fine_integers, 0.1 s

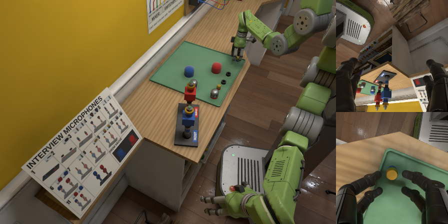R 257 -470 35, 0 0 -100, -8 100 0, 38, tips 18 -27 147, 18 27 146, -18 27 146, -18 -27 146. L 304 502 180, 26 -43 -87, 85 52 0, 126, tips 18 74 147, 18 -74 147, -18 -74 147, -18 74 147. Base. Camera 435 830 946, 12 -64 -76, -98 -20 0
25746,-47022,3505,1323,-31370,-13,3781,1824,-2669,14652,1842,2712,14639,-1842,2652,14620,-1842,-2741,14632,30445,50204,17980,12987,23233,-3458,12610,1842,7401,14657,1842,-7408,14653,-1842,-7408,14653,-1842,7408,14654,0,0,0

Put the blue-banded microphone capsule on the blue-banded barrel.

25722,-47000,3292,1320,-31370,-7,3778,1828,-2663,14654,1842,2706,14635,-1842,2729,14615,-1842,-2728,14635,30440,50194,17985,12988,23236,-3455,12610,1842,7401,14657,1842,-7409,14653,-1842,-7409,14653,-1842,7410,14653,11,9,1
